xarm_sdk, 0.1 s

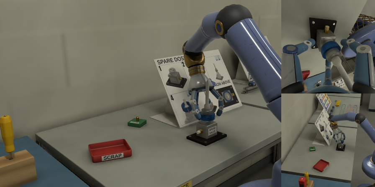R 390 -263 87, -31 30 -90, -67 60 43, 77, tips 0 -47 146, 39 23 146, -40 23 146. Camera 57 733 443, 50 -83 -25, -86 -51 -4
arm.set_servo_cartesian([389.6, -263.3, 86.9, 154.5, 0.6, -132.3])
arm.set_gripper_position(458)
arm.move_thumb(0.0, -47.3, 146.5)
arm.move_index(39.4, 23.1, 146.3)
arm.move_middle(-39.8, 23.1, 146.3)

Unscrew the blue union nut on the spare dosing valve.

arm.set_servo_cartesian([388.3, -265.7, 87.6, 154.5, 0.6, -136.8])
arm.set_gripper_position(356)
arm.move_thumb(0.0, -35.3, 146.5)
arm.move_index(30.3, 17.1, 146.3)
arm.move_middle(-29.8, 17.1, 146.3)
